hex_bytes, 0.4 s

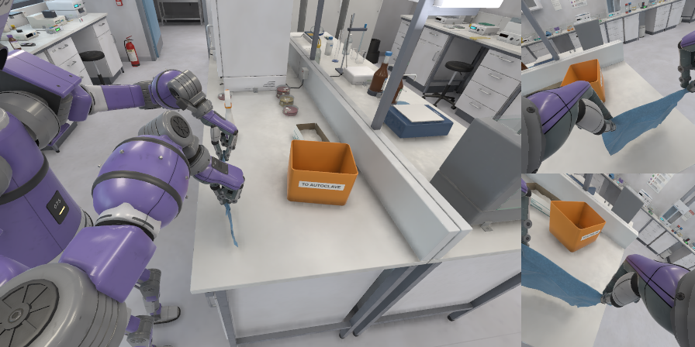R -75 436 379, -7 100 -1, 99 7 13, 0, tips 15 39 125, 16 52 126, 6 45 63, -11 43 55. L -100 447 561, -2 94 -35, -99 -7 -11, 0, tips 15 -37 125, 17 -51 126, 6 -45 62, -10 -43 55. Camera 673, 1 68 74, 100 -2 0

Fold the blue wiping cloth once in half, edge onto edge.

80159484996F8047FDFF08008008008008008008008008008008008007F9A6B8486A57F780BFFF800800800800800800800800800800800800
